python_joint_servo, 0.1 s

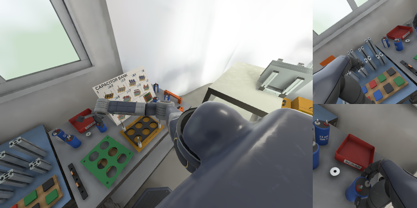R joints 30 60 -76 76 36 -63 50, 626 -105 76, 1 14 -99, 100 -3 0, 47, tips 15 13 124, 24 76 125, 6 74 126, -10 41 66, -21 39 60. L joints 88 51 -53 123 69 -91 9, 403 321 243, 13 -16 -98, -98 10 -15, 96, tips 15 12 123, 21 -106 124, 4 -106 125, -13 -107 122, -28 -104 102. Torso joints 628. Base. Head -48 45. Camera 88 -60 643, 48 -53 -70, -74 -67 0
right.servo_j([0.519, 1.052, -1.334, 1.324, 0.628, -1.094, 0.876])
right.gripper.move(0.047)
right.move_thumb(0.015, 0.013, 0.124)
right.move_index(0.024, 0.076, 0.125)
right.move_middle(0.006, 0.074, 0.126)
right.move_ring(-0.010, 0.041, 0.066)
right.move_little(-0.021, 0.039, 0.060)
left.servo_j([1.534, 0.895, -0.925, 2.147, 1.211, -1.586, 0.158])
left.gripper.move(0.096)
left.move_thumb(0.015, 0.012, 0.123)
left.move_index(0.021, -0.106, 0.124)
left.move_middle(0.004, -0.106, 0.125)
left.move_ring(-0.013, -0.107, 0.122)
left.move_little(-0.028, -0.104, 0.102)
torso.move(0.628)
base.move(0.000, 0.000, 0.000)
head.move(-0.834, 0.781)

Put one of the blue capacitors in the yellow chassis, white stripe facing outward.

right.gripper.move(0.029)
right.move_thumb(0.016, 0.031, 0.121)
right.move_index(0.023, 0.069, 0.124)
right.move_middle(0.006, 0.069, 0.123)
right.move_ring(-0.010, 0.041, 0.063)
right.move_little(-0.021, 0.039, 0.057)
